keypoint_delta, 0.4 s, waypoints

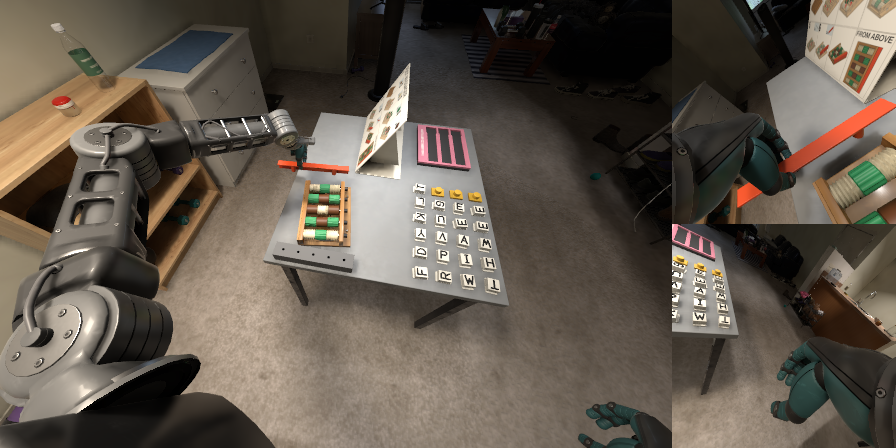R 444 515 -90, 0 100 0, 82 0 57, 31, tips 15 24 124, 24 70 125, 6 70 125, -10 40 66. L -129 583 642, 0 100 -9, -7 -9 -99, 18, tips 15 -30 124, 23 -64 125, 6 -63 125, -10 -42 56. Base. Head 46 57. Camera 696, 0 84 54, 100 0 0

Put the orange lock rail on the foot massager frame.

R500500500504500503496500498t500500500i500500500m500500500r500500499 L556498466486502518505499482t502479493i499511496m500511495r500501501 B500500500
